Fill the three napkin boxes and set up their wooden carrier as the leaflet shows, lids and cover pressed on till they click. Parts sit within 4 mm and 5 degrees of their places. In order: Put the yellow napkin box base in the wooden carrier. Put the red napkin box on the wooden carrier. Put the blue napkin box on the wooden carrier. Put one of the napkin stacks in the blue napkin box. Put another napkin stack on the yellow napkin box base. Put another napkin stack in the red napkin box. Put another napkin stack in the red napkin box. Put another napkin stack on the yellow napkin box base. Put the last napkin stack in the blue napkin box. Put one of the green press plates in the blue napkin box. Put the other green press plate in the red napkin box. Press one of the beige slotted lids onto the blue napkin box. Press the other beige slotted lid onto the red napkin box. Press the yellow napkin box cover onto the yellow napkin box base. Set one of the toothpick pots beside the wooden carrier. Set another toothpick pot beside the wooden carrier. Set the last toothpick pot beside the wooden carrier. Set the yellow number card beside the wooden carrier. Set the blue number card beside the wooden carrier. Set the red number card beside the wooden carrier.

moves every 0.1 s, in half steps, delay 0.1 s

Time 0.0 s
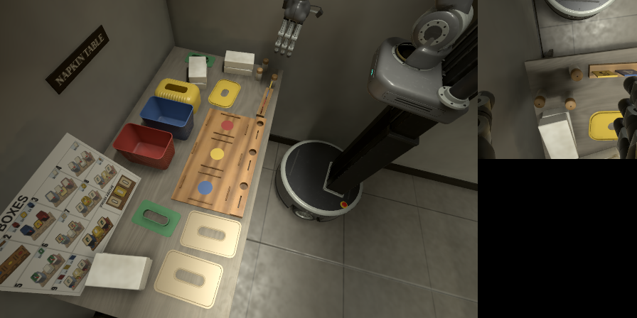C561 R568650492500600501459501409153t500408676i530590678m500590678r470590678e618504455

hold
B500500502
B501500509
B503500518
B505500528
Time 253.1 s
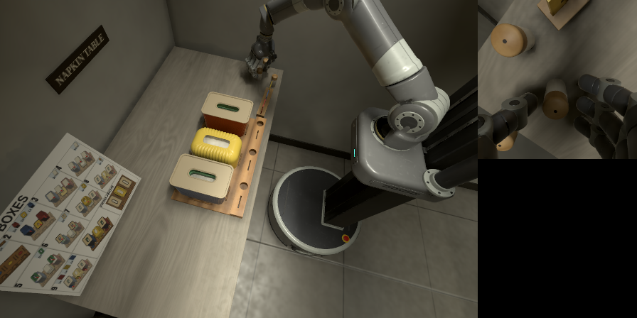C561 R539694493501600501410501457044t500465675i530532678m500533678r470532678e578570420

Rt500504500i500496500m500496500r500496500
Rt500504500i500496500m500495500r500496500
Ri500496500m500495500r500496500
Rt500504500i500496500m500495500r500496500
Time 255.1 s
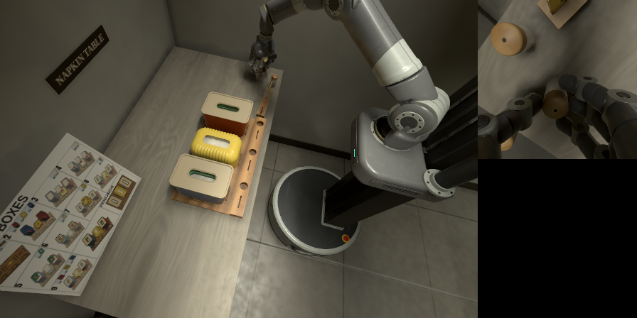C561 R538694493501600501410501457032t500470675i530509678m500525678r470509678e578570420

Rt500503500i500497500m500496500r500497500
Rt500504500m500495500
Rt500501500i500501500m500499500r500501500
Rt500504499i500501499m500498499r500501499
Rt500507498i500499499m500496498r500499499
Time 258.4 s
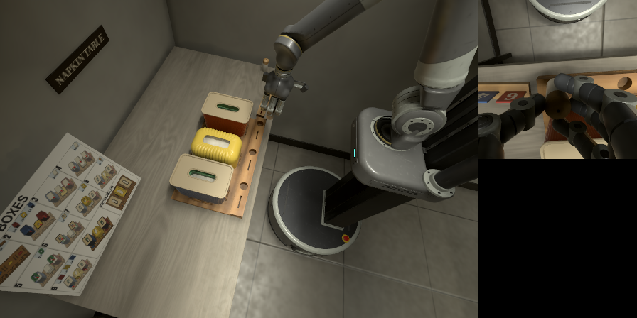C561 R543669398500600502467502406027t500474675i530504676m500524678r470505676e601524370

R472502401497482500500
R472504401497482500500
R472504404500482500500
R472502401500482500500
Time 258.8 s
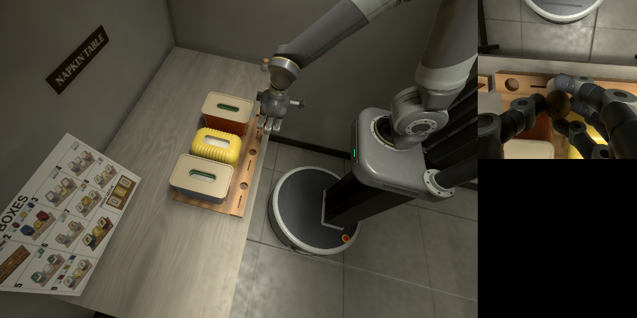C561 R537670376500600502481502402027t500474675i530504676m500524678r470505676e599524364

R470502400499482502500
R472502401497480500500
R472504401497480500500
R468508403499484502500
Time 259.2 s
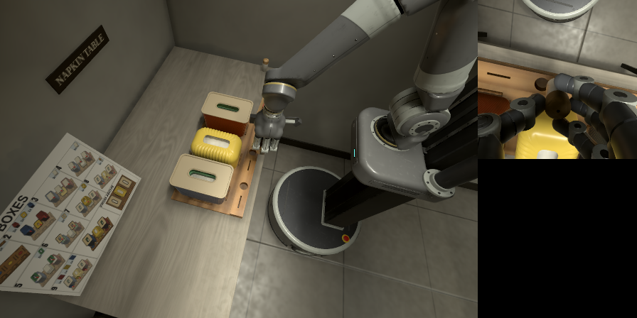C561 R531671354500600501495501400027t500474675i530504676m500524678r470505676e595525358

R462508403497486500500e468516464
R455514411496488499500t500505499m500491497r500499500
R445520420494492500500
R453532441
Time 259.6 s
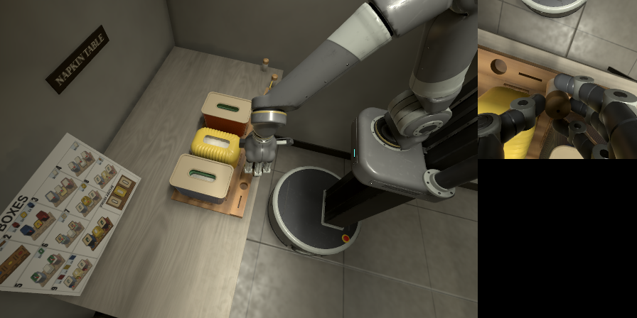C561 R521674334501600499504499400027t500474675i530504676m500524678r470504676e586531351

R471546467496500502500
R486546485
R497536497
R502520501
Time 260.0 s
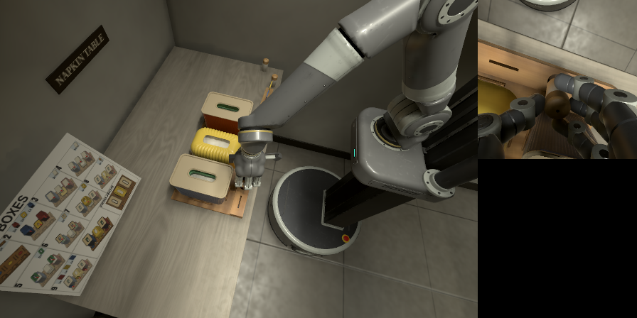C561 R517683329500600498504498400027t500474675i530504676m500524678r470504676e577537349

hold
hold
hold
R500500500
R500504500
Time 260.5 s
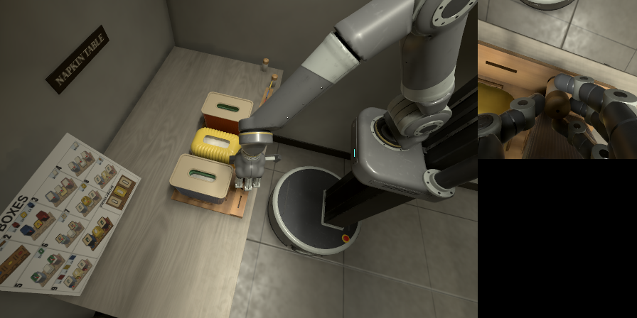C561 R517684329500600498504498400027t500474675i530504676m500524678r470504676e577537349

R499508502
R499510502
R500510500
R500510500
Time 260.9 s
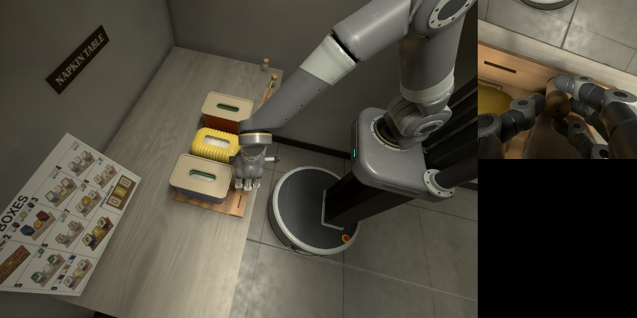C561 R517686329500600498504498400027t500474675i530504676m500524678r470504676e576538349

R500510500
R500510500
R500510500
R500510500
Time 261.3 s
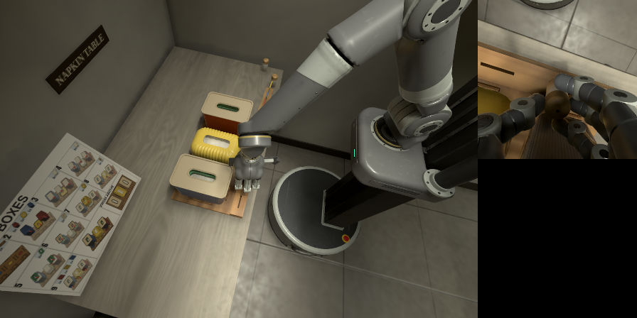C561 R517688329500600498504498400027t500474675i530504676m500524678r470504676e574539349

R500512500
R500510500
R500508500
R500506500
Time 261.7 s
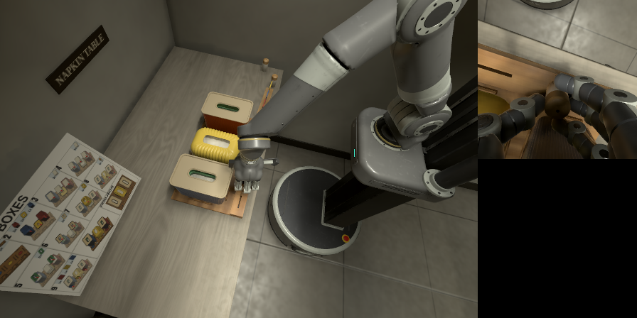C561 R517691329500600498504498400027t500474675i530504676m500524678r470504676e573541349

R500506500
R500504500
R500500500
hold
hold
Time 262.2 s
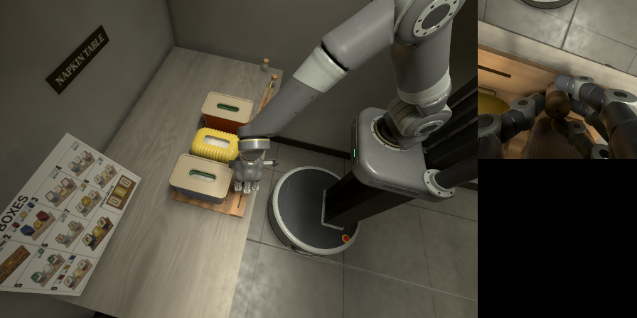C561 R517691329500600498504498400027t500474675i530504676m500524678r470504676e572541348

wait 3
Ri500499500
Rt500502499m500496499
Rt500499500i500501500m500501500
Rt500498500i500503500m500502500r500502500
Rt500497500i500504500m500503500r500504500
Rt500496500i500505500m500504500r500505500
Rt500490500i500516501m500509500r500516501
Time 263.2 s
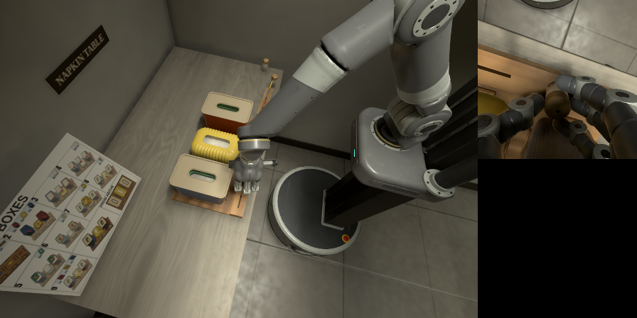C561 R517691329500600498504498400033t500471675i530508676m500527678r470507676e572541348

Rt500487500i500520501m500512500r500519501
Rt500491501i500518502m500507500r500524502
Rt500497500i500516501m500502500r500517501
Rt500501501
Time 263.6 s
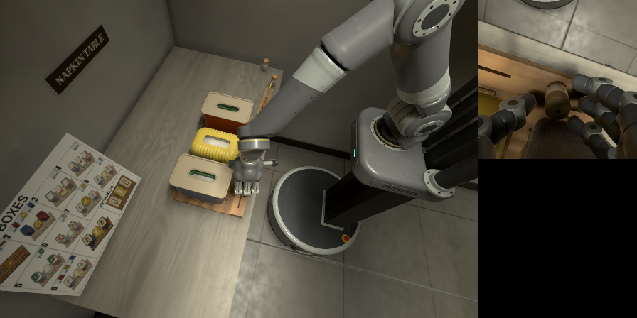C561 R517691329500600498504498400053t500460676i530529678m500537678r470531678e572541348

Rt500502500
hold
Ri500501500
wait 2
R502482501
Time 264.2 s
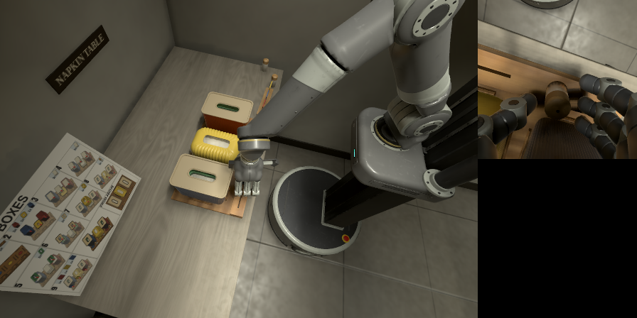C561 R517691329500600498504498400051t500462676i530535678m500536678r470535678e572541348

R503462503t500498500i500503500m500501500r500503500
R509446511500502500500
R519440524503508500500i500502500r500502500
R536444547503516500500
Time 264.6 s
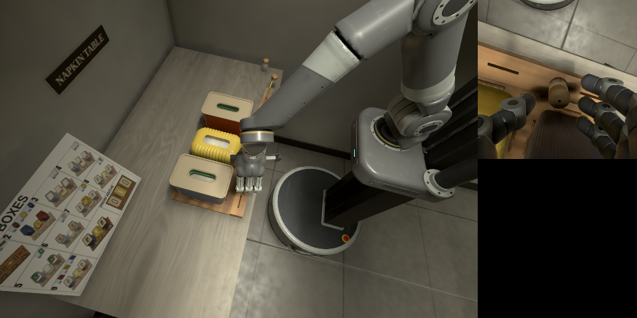C561 R518682330499600498503498400053t500461676i530537678m500537678r470537678e577537350

R551456566504522498500
R554466578504528498500
R547472583504532498500
R539482584501534498500
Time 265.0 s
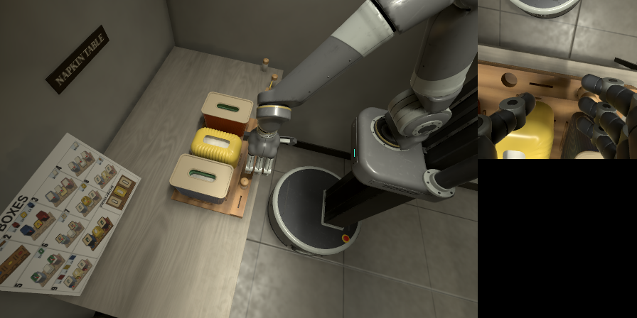C561 R529672348499600501481501402054t500460676i530537678m500537678r470537678e593526355

R532490586501534498500
R526496583501534498500
R523500581501536498500
R521500582501536498500
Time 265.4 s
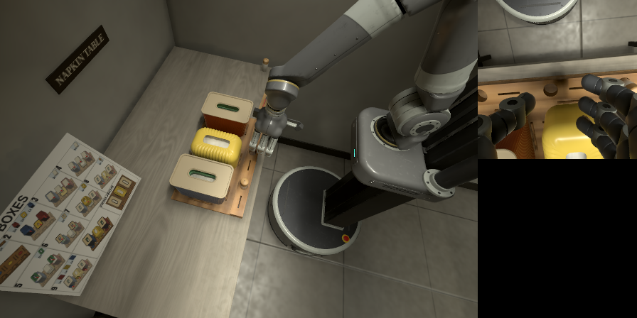C561 R535671366500600501455501411054t500460676i530537678m500537678r470537678e598524360

R521500582500534500500
R521500582500534500500
R521498582501534498500
R521500582501534498500
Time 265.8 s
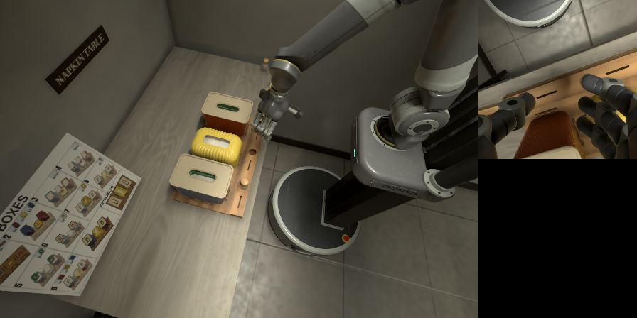C561 R540671385500600501433501426054t500460676i530537678m500537678r470537678e599524365

R521500582500536500500
R521500582500536500500
R521500582501534498500e491506516
R521500582501534498500
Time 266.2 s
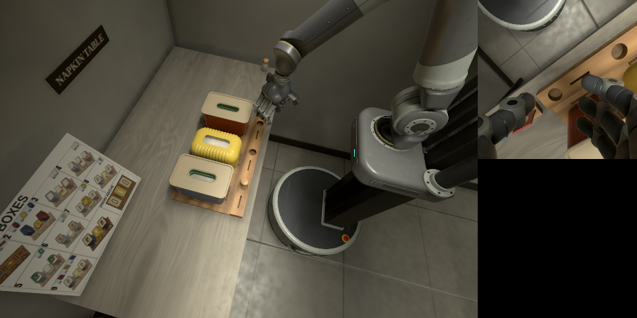C561 R544671403501600500415501447054t500460676i530537678m500537678r470537678e598525370

R521500579502534501500
R523500583502536501500
R521500589501536498500
R518502592501534498500
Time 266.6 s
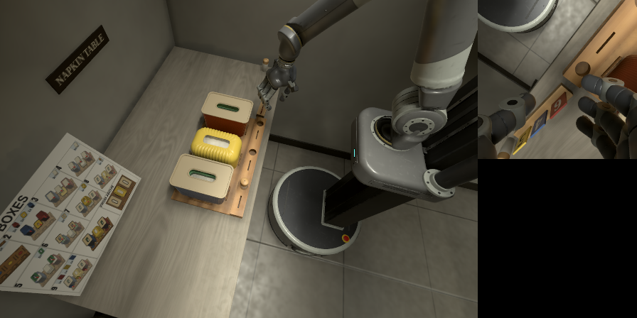C561 R548671422501600500404501472054t500460676i530537678m500537678r470537678e596527376

R517504597500534500500
R518506598500532500500
R519508601502530501500
R516508601502530501500
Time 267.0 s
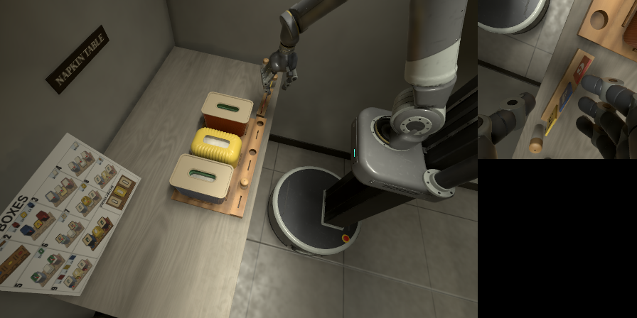C561 R552672445501600500400501497054t500460676i530537678m500537678r470537678e592532386

R517508599501528498500
R516510601501528498500e475538547
R514510600502528501500
R514514597502526501500
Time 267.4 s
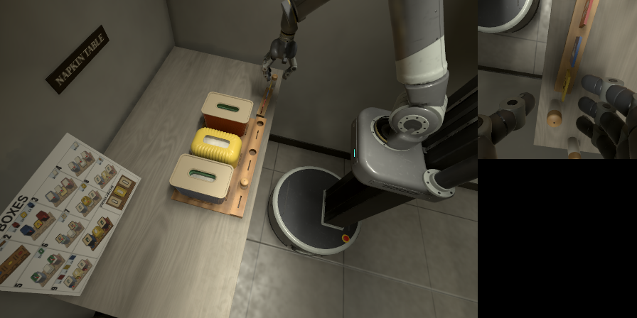C561 R555674467502600499402502519054t500460676i530537678m500537678r470537678e587541398

R513522588502524501500
R510536564502518501500
R505546536502512501500
R504540514
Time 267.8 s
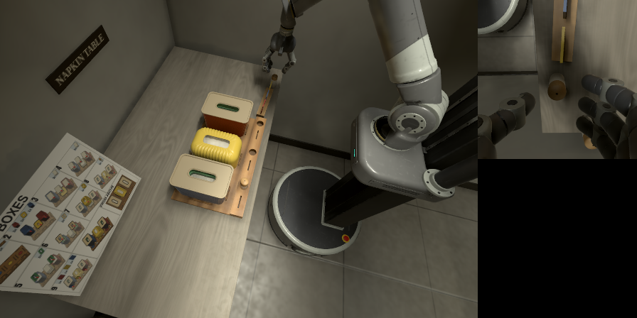C561 R557682482502600499406502533054t500460676i530537678m500537678r470537678e584551409

R502528501
R500514497
hold
R498500499
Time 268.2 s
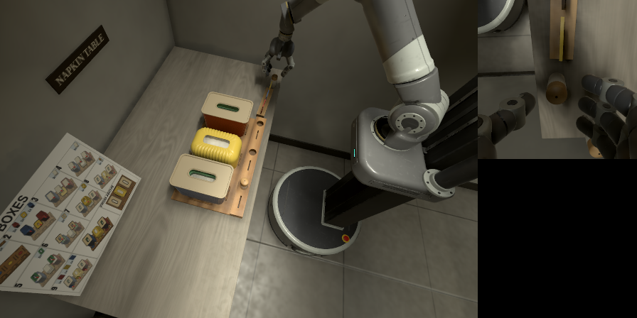C561 R558686483501600499406501533054t500460676i530537678m500537678r470537678e583553410

hold
R500502500t500504500i500496500m500496500r500496500
R500512500t500503500i500499500m500498500r500499500
R500524500t500503500i500497500m500497500r500497500
R500532500t500503500i500499500
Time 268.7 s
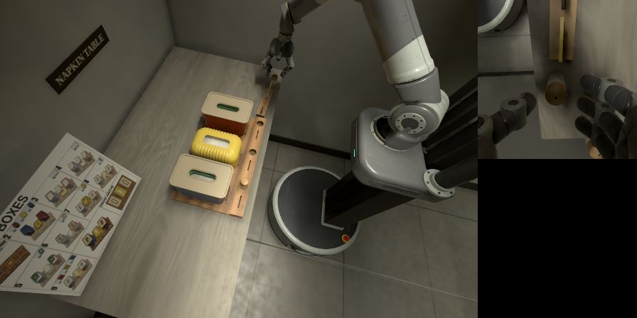C561 R557688483501600500406501533049t500463676i530536678m500535678r470536678e583554411

R503532500t500506499i500497500m500496499r500497500
R503524500t500501500i500499500m500499500r500499500
R501514498
Rm500501500
